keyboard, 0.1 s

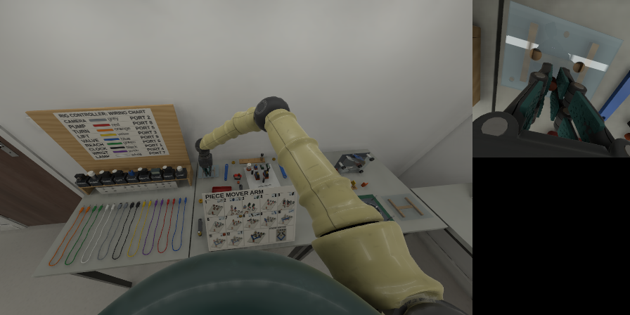R -187 811 673, 0 100 0, 100 0 9, 10. Base. Head -5 45. Camera 846, 0 71 71, 100 0 0

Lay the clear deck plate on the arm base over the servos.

> r2 x10
